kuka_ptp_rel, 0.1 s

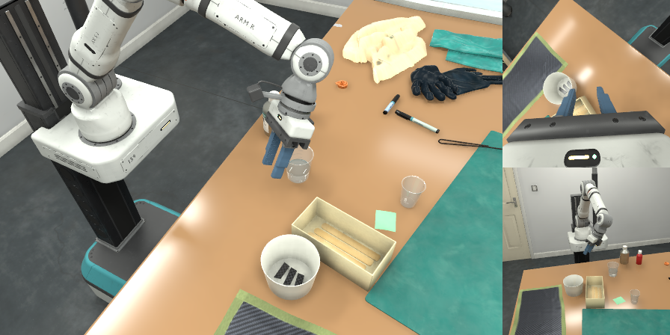R joints -4 34 81 -26 79 -35, 629 -54 213, -16 -43 -89, -75 64 -18, 40. Torso joints 530. Camera 909 -559 832, -37 57 -73, 87 49 -7

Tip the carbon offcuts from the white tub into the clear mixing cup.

PTP_REL {A1 0.62, A2 1.36, A3 0.32, A4 -2.74, A5 -1.75, A6 -2.86}
